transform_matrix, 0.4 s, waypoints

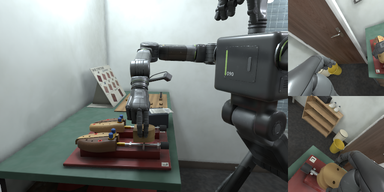R 504 11 110, -1 1 -100, 43 90 0, 54, tips 15 13 125, 24 81 125, 6 81 126, -10 43 56, -22 42 51. L 358 225 445, 0 0 -100, -100 -10 0, 96, tips 15 12 123, 21 -106 124, 4 -106 125, -13 -107 122, -28 -104 102. Base. Camera 736 569 361, -38 -90 -22, -92 39 0
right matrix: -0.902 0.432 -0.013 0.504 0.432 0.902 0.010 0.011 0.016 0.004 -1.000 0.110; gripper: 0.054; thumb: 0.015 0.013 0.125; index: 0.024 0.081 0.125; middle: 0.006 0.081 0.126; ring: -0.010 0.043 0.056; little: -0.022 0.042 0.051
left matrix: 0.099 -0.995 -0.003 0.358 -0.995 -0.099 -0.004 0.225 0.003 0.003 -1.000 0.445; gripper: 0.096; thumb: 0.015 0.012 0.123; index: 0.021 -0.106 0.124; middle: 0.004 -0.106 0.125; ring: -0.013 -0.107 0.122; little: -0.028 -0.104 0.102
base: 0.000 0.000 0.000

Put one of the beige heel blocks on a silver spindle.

right matrix: -0.902 0.432 -0.012 0.504 0.432 0.902 0.011 0.011 0.015 0.005 -1.000 0.100; gripper: 0.039; thumb: 0.016 0.036 0.121; index: 0.023 0.069 0.124; middle: 0.006 0.068 0.122; ring: -0.011 0.043 0.056; little: -0.021 0.041 0.051
left matrix: 0.099 -0.995 -0.002 0.358 -0.995 -0.099 -0.003 0.225 0.003 0.003 -1.000 0.445
